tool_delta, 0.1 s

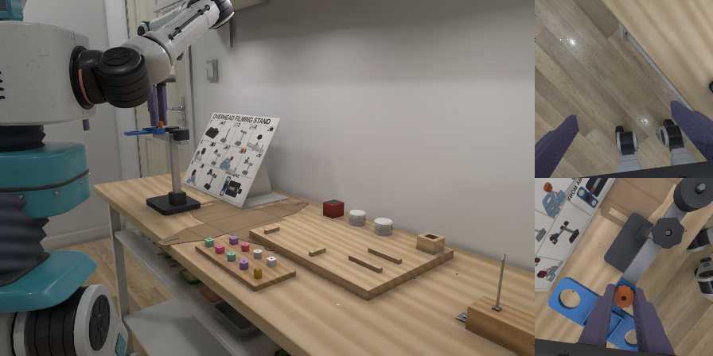R -334 100 1199, 1 100 0, -47 1 -88, 25. L -633 113 1202, 0 100 0, 100 0 6, 128. Base. Camera 359, 0 23 97, 100 1 0

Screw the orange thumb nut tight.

R501500501500501498514 L500500500 B500500500
